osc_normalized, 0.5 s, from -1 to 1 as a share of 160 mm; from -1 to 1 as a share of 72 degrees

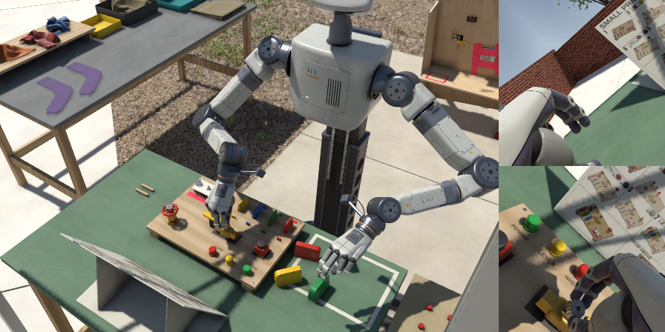R 550 -105 942, 0 0 -100, 98 18 0, 14, tips 14 32 124, 24 61 125, 6 60 125, -10 43 56, -22 42 51. L 590 274 1008, 48 -12 -87, -84 21 -50, 41, tips 15 -19 124, 24 -75 126, 7 -74 125, -10 -40 66, -22 -39 60. Base. Camera 1294 532 2013, -61 -44 -65, -57 82 -3

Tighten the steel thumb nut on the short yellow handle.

[-0.004, 0.002, 0.001, 0.002, -0.005, -0.668, 1.00, 0.000, 0.000, 0.000, -0.004, -0.006, -0.004, 0.000, 0.000, 0.000, 0.000, 0.000, 0.000, 0.000, 0.000, 0.000, 0.000, 0.000, 0.000, 0.000, 0.000, 0.000, 0.15, 0.000, 0.000, 0.000, 0.000, 0.000, 0.000, 0.000, 0.000, 0.000, 0.000, 0.000, 0.000, 0.000, 0.000, 0.000, 0.000, 0.000, 0.000]
